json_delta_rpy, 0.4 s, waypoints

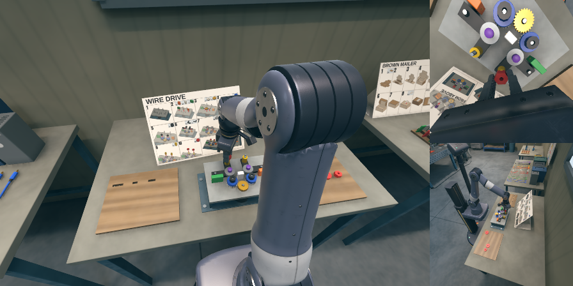R 461 13 133, 0 0 -100, -85 53 0, 28. Base. Head -10 46. Camera 20 140 677, 69 -12 -72, -17 -99 0

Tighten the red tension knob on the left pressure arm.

{"arm": {"position": {"x": 0.4, "y": 0.9, "z": -0.2}, "rotation": {"roll": 0.0, "pitch": 0.0, "yaw": 1.0}, "grip": 0.39}, "base": {"forward": 0.1, "left": 0.0, "turn_left": 0.0}}
